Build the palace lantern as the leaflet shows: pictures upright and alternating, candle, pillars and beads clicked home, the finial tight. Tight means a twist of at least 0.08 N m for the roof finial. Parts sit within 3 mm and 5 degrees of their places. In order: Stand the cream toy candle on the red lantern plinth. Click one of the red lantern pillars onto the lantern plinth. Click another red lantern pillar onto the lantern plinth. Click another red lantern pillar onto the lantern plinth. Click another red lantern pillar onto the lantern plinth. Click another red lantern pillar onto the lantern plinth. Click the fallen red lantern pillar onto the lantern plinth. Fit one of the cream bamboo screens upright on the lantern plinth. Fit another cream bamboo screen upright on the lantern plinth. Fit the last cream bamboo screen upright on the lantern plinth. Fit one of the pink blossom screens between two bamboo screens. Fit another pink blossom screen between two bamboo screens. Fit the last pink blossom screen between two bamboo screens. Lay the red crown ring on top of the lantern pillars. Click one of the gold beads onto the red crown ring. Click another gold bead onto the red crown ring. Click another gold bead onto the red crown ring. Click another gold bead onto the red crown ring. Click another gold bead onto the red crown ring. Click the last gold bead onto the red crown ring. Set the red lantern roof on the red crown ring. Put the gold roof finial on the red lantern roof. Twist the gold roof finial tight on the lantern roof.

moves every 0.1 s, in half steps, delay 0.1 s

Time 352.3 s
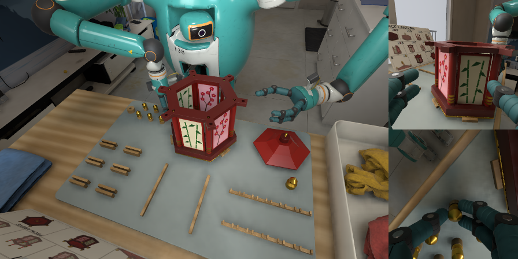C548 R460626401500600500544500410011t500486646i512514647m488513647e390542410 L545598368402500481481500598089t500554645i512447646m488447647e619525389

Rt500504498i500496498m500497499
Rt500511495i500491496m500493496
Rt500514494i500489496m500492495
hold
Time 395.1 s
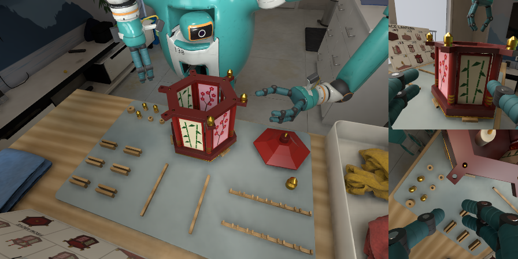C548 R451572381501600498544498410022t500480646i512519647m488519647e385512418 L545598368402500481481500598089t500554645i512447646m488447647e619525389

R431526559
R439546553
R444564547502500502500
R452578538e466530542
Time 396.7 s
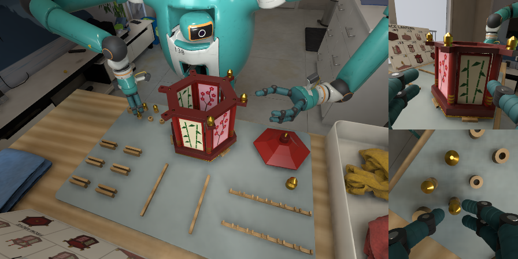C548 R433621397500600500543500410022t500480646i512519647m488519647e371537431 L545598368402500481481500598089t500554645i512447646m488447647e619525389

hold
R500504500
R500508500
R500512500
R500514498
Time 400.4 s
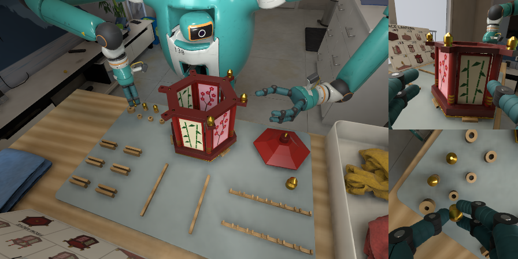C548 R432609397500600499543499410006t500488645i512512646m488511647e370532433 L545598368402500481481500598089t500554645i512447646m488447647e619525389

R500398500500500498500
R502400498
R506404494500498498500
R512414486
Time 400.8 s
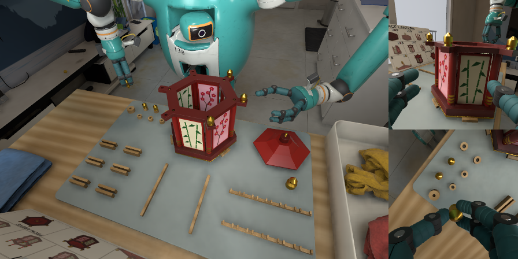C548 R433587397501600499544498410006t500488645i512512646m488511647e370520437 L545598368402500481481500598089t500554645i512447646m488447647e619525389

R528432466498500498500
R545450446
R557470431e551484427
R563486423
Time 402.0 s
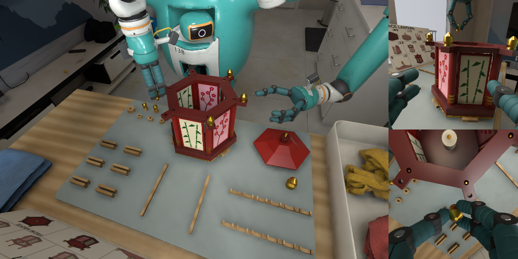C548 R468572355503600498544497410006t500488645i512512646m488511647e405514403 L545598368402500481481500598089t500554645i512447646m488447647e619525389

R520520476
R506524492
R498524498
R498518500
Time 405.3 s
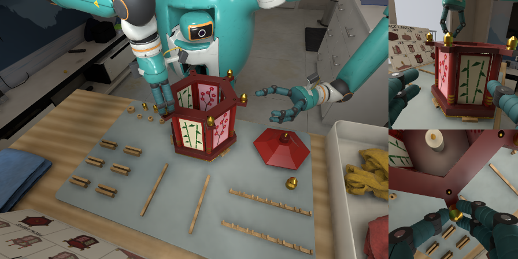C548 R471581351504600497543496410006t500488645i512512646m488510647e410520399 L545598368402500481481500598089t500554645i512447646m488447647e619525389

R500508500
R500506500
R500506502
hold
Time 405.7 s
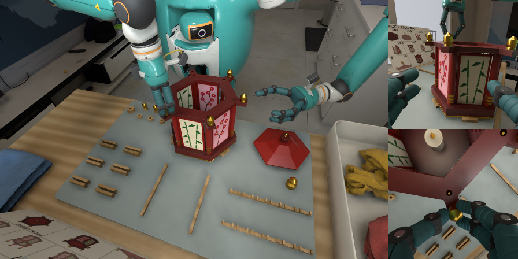C548 R471582351504600497543496410006t500488645i512512646m488510647e410521399 L545598368402500481481500598089t500554645i512447646m488447647e619525389

R500504500
hold
R500504500
hold
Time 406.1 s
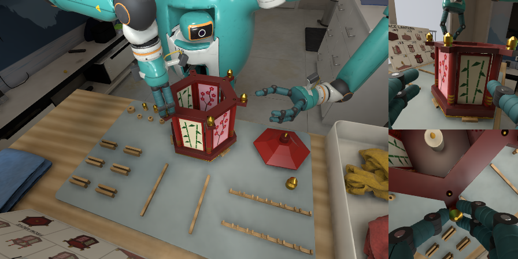C548 R471582351504600497543496410006t500488645i512512646m488510647e410521399 L545598368402500481481500598089t500554645i512447646m488447647e619525389

R500504500
hold
R500500500
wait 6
R500498500
hold
hold
hold
R498498500
hold
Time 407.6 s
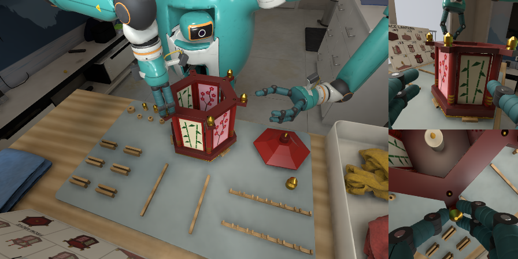C548 R471582351504600497543496410006t500488645i512512646m488510647e410521399 L545598368402500481481500598089t500554645i512447646m488447647e619525389

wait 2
Rt500508497i500493497m500493497
Rt500501500i500499500m500499500
Rt500499500i500502500m500502500
Rt500497500i500503500m500503500
Rt500496499i500503499m500504499
Rt500494499i500505499m500507499
Ri500505500m500507500
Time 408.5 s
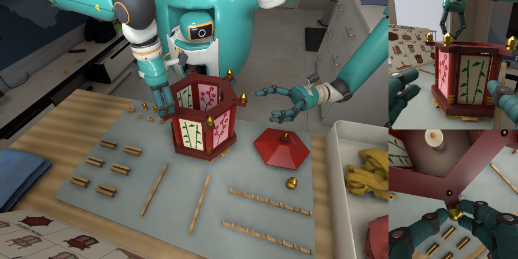C548 R471582351504600497543496410014t500484645i512516646m488514646e410521399 L545598368402500481481500598089t500554645i512447646m488447647e619525389

Rt500497500i500503500m500504500
hold
hold
R502492500
R502476500
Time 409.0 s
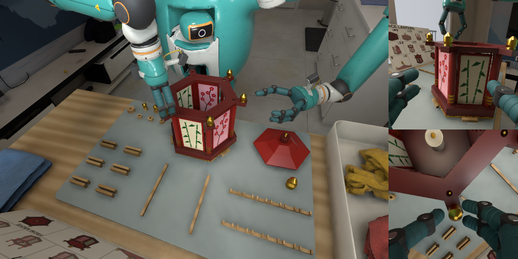C548 R471582351504600497543496410022t500480645i512519646m488519646e410521399 L545598368402500481481500598089t500554645i512447646m488447647e619525389

R498462506
R492454516
R482462540500500502500
R471482570
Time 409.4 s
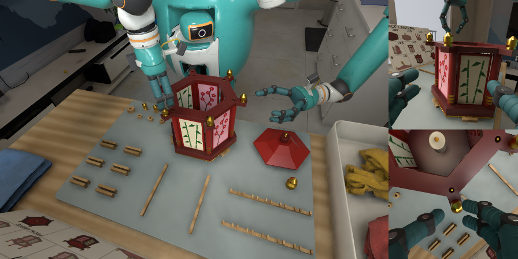C548 R470575353504600497543496410022t500480645i512519646m488519646e409517400 L545598368402500481481500598089t500554645i512447646m488447647e619525389

R463496590502500502500
R459500596e434484547
R459500596
R459500598502500502500
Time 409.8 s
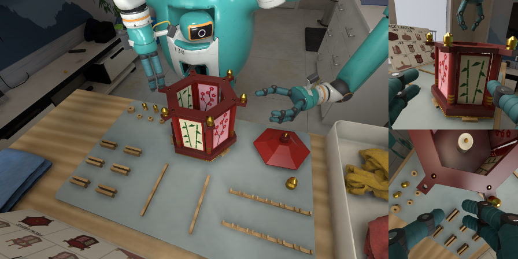C548 R463573370502600497543496410022t500480645i512519646m488519646e396514408 L545598368402500481481500598089t500554645i512447646m488447647e619525389

R459510596504500502500
R463524586
R467544578504500502500
R471562570
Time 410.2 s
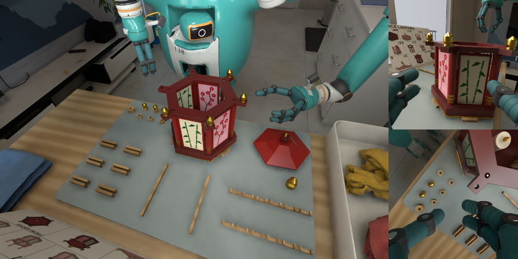C548 R454576392501600498543497410022t500480645i512519646m488519646e382514421 L545598368402500481481500598089t500554645i512447646m488447647e619525389

R477576560
R482584544
R488590526502500502500e490546498
R494598510
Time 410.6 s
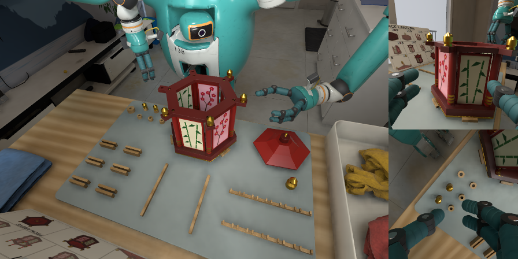C548 R449590403501600499543499410022t500480645i512519646m488519646e378521424 L545598368402500481481500598089t500554645i512447646m488447647e619525389

R498596502
R498588500
R500572500
R500560500
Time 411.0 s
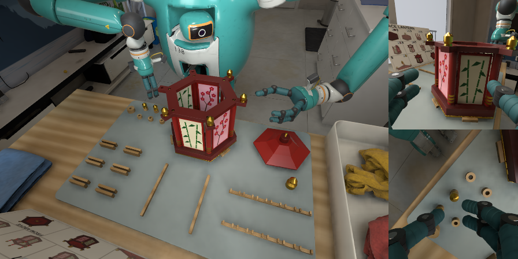C548 R448613405500600500543500410022t500480645i512519646m488519646e378536421 L545598368402500481481500598089t500554645i512447646m488447647e619525388

R502544500
R502528500
R500514500
hold
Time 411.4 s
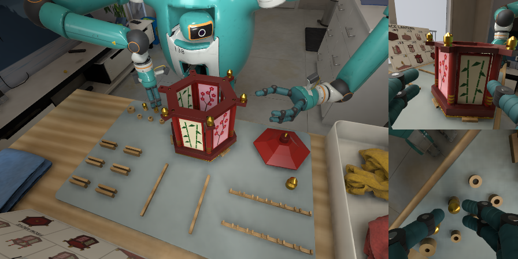C548 R449620405500600500543500410022t500480645i512519646m488519646e379541421 L545598368402500481481500598089t500554645i512447646m488447647e619525388

hold
hold
R500502500
R500506500
R500510500
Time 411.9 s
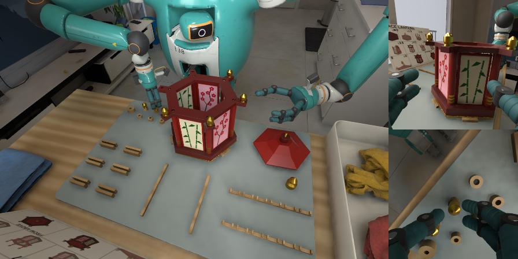C548 R448621405500600500543500410022t500480645i512519646m488519646e379541421 L545598368402500481481500598089t500554645i512447646m488447647e619525388

R500512500
R500512500
R500510500
R500508500
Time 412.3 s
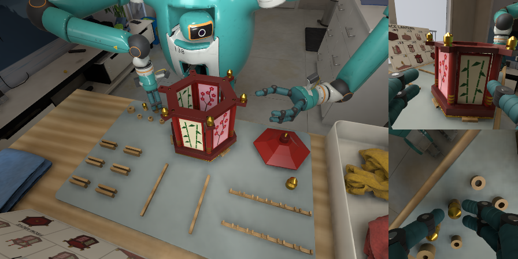C548 R448624405500600500543500410022t500480645i512519646m488519646e379543421 L545598368402500481481500598089t500554645i512447646m488447647e619525388

R500506500
hold
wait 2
Rt500504500i500496500m500496500
hold
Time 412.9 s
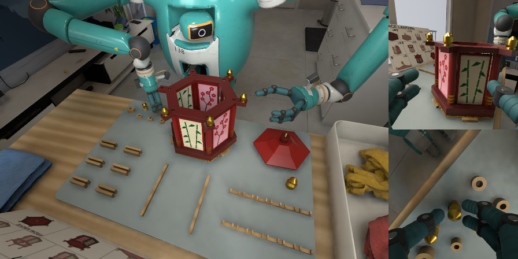C548 R448625405500600500543500410022t500480645i512519646m488519646e379544421 L545598368402500481481500598089t500554645i512447646m488447647e619525388

Rt500504500m500496500
Rt500504500i500496500m500496500
Rt500504500i500496500m500496500
Rt500504500i500496500m500496500
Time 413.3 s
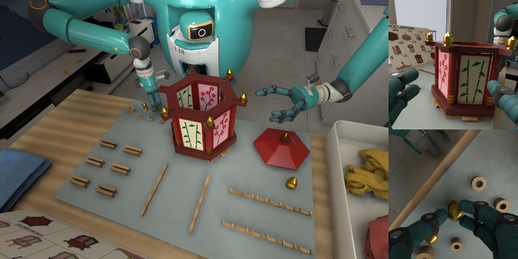C548 R448625405500600500543500410011t500485645i512514646m488514646e379544421 L545598368402500481481500598089t500554645i512447646m488447647e619525388

Rt500499500i500496500m500501500
Rt500503499i500498499m500497499
Rt500510496i500494497m500492497
Rt500515494i500491496m500489496
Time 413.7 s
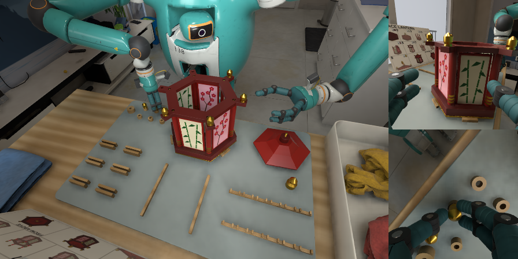C548 R448625405500600500543500410010t500486645i512512646m488513646e379544421 L545598368402500481481500598089t500554645i512447646m488447647e619525388

Rt500511495i500493497m500492497
Rt500511495i500492497m500490496
hold
hold
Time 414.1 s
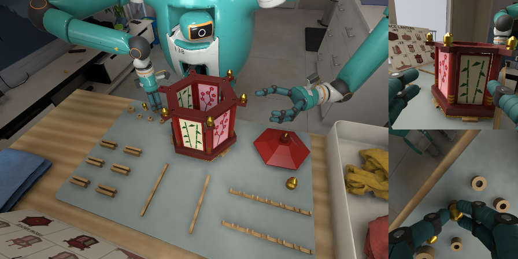C548 R448625405500600500543500410007t500488645i512512646m488513646e379544421 L545598368402500481481500598089t500554645i512447646m488447647e619525388

Rt500511495i500491497m500489496
Rt500512495
R500494500
R500486500e500484496
R500472500t500513494i500490496
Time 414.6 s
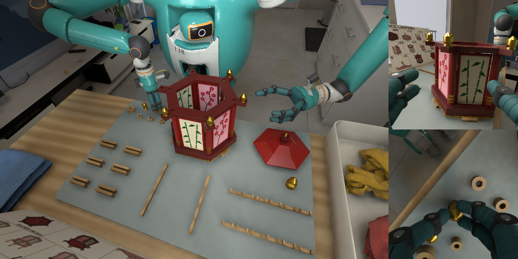C548 R448624405500600500543500410007t500488645i512512646m488512646e379544421 L545598368402500481481500598089t500554645i512447646m488447647e619525388

R500458500m500489495
R500434500m500488495
R500412500500498500500
R500398500500492500500t500514493
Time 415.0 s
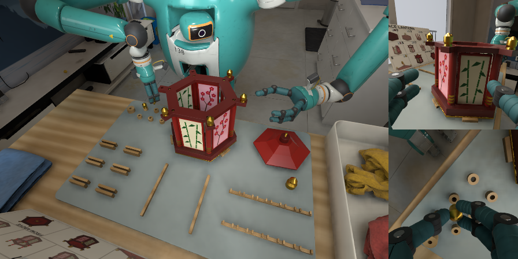C548 R448613405500600499543499410007t500488645i512511646m488512646e378537421 L545598368402500481481500598089t500554645i512447646m488447647e619525389

R500394500500488500500t500515493i500489495m500487495
R500392500498486500500
R502394500498486500500e500428524
R518406498498486498500
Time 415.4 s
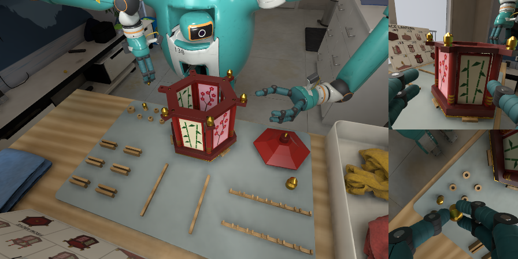C548 R448589405500600498551498414006t500488645i512511646m488512646e377522425 L545598368402500481481500598089t500554645i512447646m488447647e619525389

R542424492500488498500
R570448485500490500500
R590464479498490500500
R602484477498490500500e589480423
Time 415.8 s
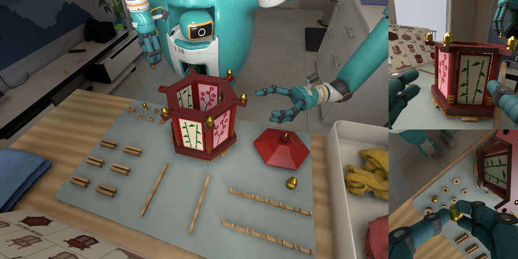C548 R459575403501600497559497419006t500488645i512511646m488512646e383511421 L545598368402500481481500598089t500554645i512447646m488447647e618525388

R602498479500492498500
R592504491500496498500
R582504505
R566510513498498500500
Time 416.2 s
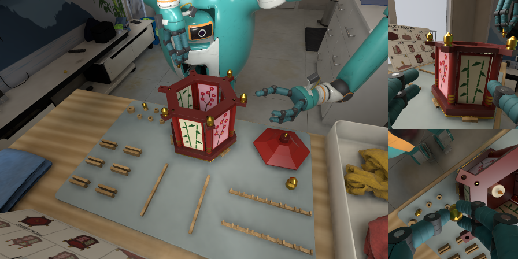C548 R482574400502600497562496422006t500488645i512511646m488512646e407508404 L545598368402500481481500598089t500554645i512447646m488447647e619525389

R550516515
R528518512500500498500
R510518504
R500514500
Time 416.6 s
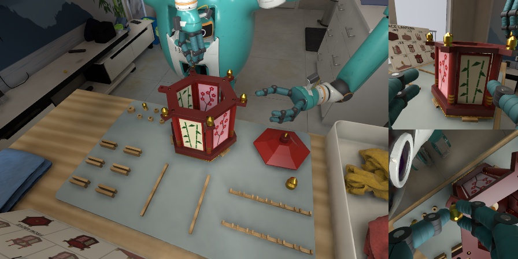C548 R489577402502600496563496422006t500488645i512511646m488512646e414509401 L545598368402500481481500598089t500554645i512447646m488447647e619525389

R498508500
R500504500
hold
hold
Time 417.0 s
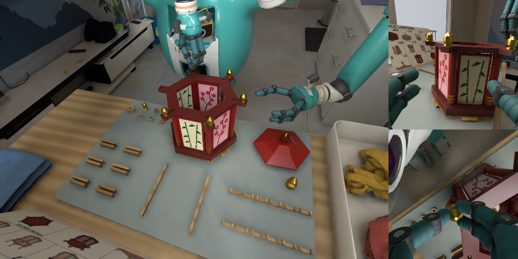C548 R489579402502600496563496422006t500488645i512511646m488512646e414510400 L545598368402500481481500598089t500554645i512447646m488447647e619525389

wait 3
R498502500500500502500
R498502500502500502500
hold
hold
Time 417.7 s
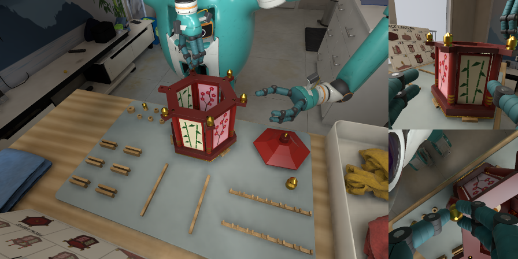C548 R489579402501600497563497422006t500488645i512511646m488512646e414510400 L545598368402500481481500598089t500554645i512447646m488447647e619525389

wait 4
R498502500
hold
R500500500
hold
hold
hold
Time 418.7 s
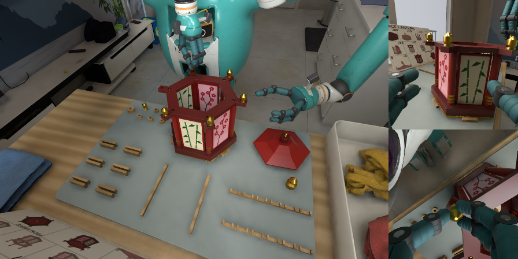C548 R489579402501600497563497422006t500488645i512511646m488512646e414511400 L545598368402500481481500598089t500554645i512447646m488447647e619525389

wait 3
R500502500
hold
R500504500
R500506500
R500506500
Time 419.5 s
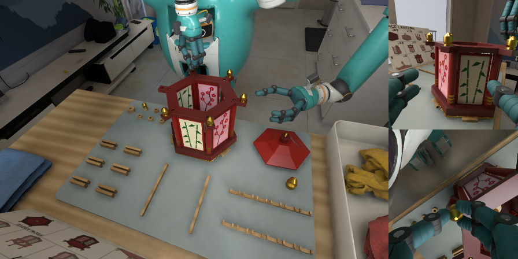C548 R489580402501600497563497422006t500488645i512511646m488512646e414511400 L545598368402500481481500598089t500554645i512447646m488447647e619525389

R500506500
R500506500
R500506500
R500504500
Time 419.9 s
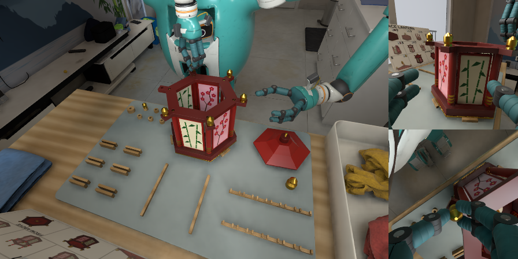C548 R489581402501600497563497422006t500488645i512511646m488512646e414512400 L545598368402500481481500598089t500554645i512447646m488447647e619525389

R500504500
hold
R500502500
R500504500
hold
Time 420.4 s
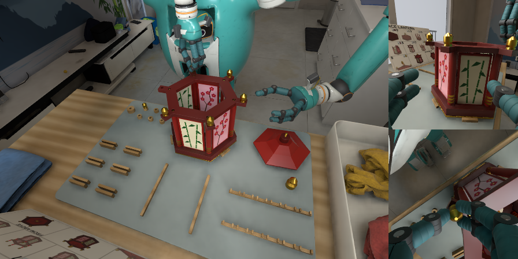C548 R489582402501600497563497422006t500488645i512511646m488512646e414512400 L545598368402500481481500598089t500554645i512447646m488447647e619525389

R500504500
hold
R500500500
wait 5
R500500500
R500498500
hold
hold
R500498500
hold
hold
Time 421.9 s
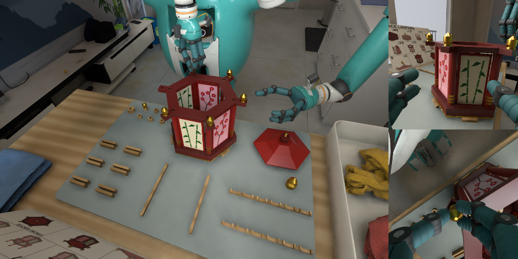C548 R489582402501600497563497422008t500487645i512512646m488512646e414512400 L545598368402500481481500598089t500554645i512447646m488447647e619525389

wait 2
Rt500507497i500495498m500493497
Rt500499500i500499500m500499500
Rt500499500i500501500m500501500
Rt500498500i500503500m500503500
Rt500497500i500504500m500504500
Rt500496500i500504500m500504500
hold
Ri500502500m500502500
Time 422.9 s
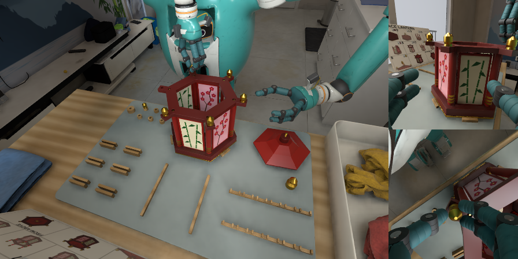C548 R489582402501600497563497422015t500484645i512515646m488516646e414512400 L545598368402500481481500598089t500554645i512447646m488447647e619525389

Rt500498500i500502500
Rm500501500
Rm500501500
hold
R500492500i500501500
R500476500
R494462500500502500500
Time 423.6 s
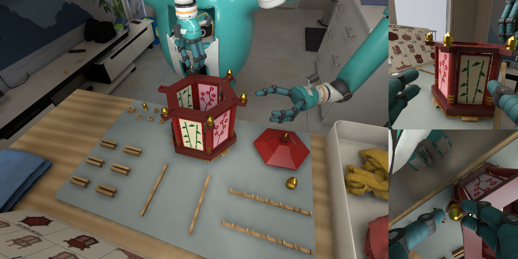C548 R489581402501600497563497422021t500481645i512518646m488519647e414512400 L545598368402500481481500598089t500554645i512447646m488447647e619525389

R482456502
R460464506500502500500
R428484509502504502500
R406498511502506502500
